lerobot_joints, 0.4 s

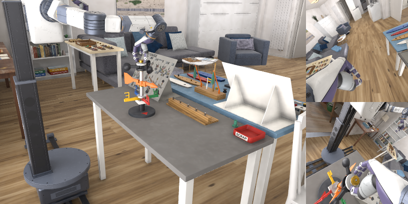R joints 58 74 -59 77 118 -100 -107, 440 -469 316, 1 1 -100, -34 94 0, 37, tips 15 21 124, 24 73 125, 6 73 125, -10 40 66, -21 39 59. L joints 49 102 -26 128 85 -75 57, 419 401 513, 5 -13 -99, -94 -35 0, 0, tips 15 -38 125, 16 -56 126, 6 -44 74, -10 -40 66, -22 -39 59. Torso joints 810. Base. Camera -224 -1683 598, 49 80 -36, 85 -52 0
{"right_j1.pos": 58.4, "right_j2.pos": 74.3, "right_j3.pos": -58.9, "right_j4.pos": 77.2, "right_j5.pos": 117.6, "right_j6.pos": -99.8, "right_j7.pos": -107.0, "right_grip.pos": 38, "right_thumb_x.pos": 15.3, "right_thumb_y.pos": 21.0, "right_thumb_z.pos": 124.4, "right_index_x.pos": 23.7, "right_index_y.pos": 72.9, "right_index_z.pos": 125.3, "right_middle_x.pos": 5.9, "right_middle_y.pos": 73.0, "right_middle_z.pos": 125.0, "right_ring_x.pos": -10.2, "right_ring_y.pos": 40.1, "right_ring_z.pos": 65.7, "right_little_x.pos": -21.2, "right_little_y.pos": 38.8, "right_little_z.pos": 59.3, "left_j1.pos": 49.0, "left_j2.pos": 101.5, "left_j3.pos": -25.9, "left_j4.pos": 128.1, "left_j5.pos": 85.3, "left_j6.pos": -75.4, "left_j7.pos": 56.7, "left_grip.pos": 0, "left_thumb_x.pos": 15.1, "left_thumb_y.pos": -38.3, "left_thumb_z.pos": 124.6, "left_index_x.pos": 16.0, "left_index_y.pos": -55.7, "left_index_z.pos": 125.8, "left_middle_x.pos": 6.3, "left_middle_y.pos": -43.5, "left_middle_z.pos": 74.4, "left_ring_x.pos": -9.6, "left_ring_y.pos": -40.4, "left_ring_z.pos": 66.2, "left_little_x.pos": -21.6, "left_little_y.pos": -39.4, "left_little_z.pos": 59.0, "t1.pos": 809.6, "forward.pos": 0.0, "left.pos": 0.0, "turn_left.pos": 0.0}

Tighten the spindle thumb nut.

{"right_j1.pos": 61.8, "right_j2.pos": 67.5, "right_j3.pos": -59.5, "right_j4.pos": 74.0, "right_j5.pos": 108.1, "right_j6.pos": -114.5, "right_j7.pos": -125.3, "right_grip.pos": 39, "right_thumb_x.pos": 15.2, "right_thumb_y.pos": 21.1, "right_thumb_z.pos": 124.3, "right_index_x.pos": 23.7, "right_index_y.pos": 72.8, "right_index_z.pos": 125.4, "right_middle_x.pos": 5.9, "right_middle_y.pos": 73.0, "right_middle_z.pos": 124.9, "right_ring_x.pos": -10.4, "right_ring_y.pos": 40.2, "right_ring_z.pos": 65.8, "right_little_x.pos": -21.6, "right_little_y.pos": 39.3, "right_little_z.pos": 58.6, "left_j1.pos": 49.1, "left_j2.pos": 101.7, "left_j3.pos": -25.9, "left_j4.pos": 128.3, "left_j5.pos": 85.4, "left_j6.pos": -75.4, "left_j7.pos": 56.9, "left_grip.pos": 0, "left_thumb_x.pos": 14.5, "left_thumb_y.pos": -38.6, "left_thumb_z.pos": 124.4, "left_index_x.pos": 15.8, "left_index_y.pos": -55.8, "left_index_z.pos": 125.8, "left_middle_x.pos": 6.3, "left_middle_y.pos": -43.6, "left_middle_z.pos": 74.6, "left_ring_x.pos": -9.7, "left_ring_y.pos": -40.8, "left_ring_z.pos": 65.5, "left_little_x.pos": -21.3, "left_little_y.pos": -39.3, "left_little_z.pos": 59.3, "t1.pos": 809.6, "forward.pos": 0.0, "left.pos": -0.2, "turn_left.pos": 0.0}
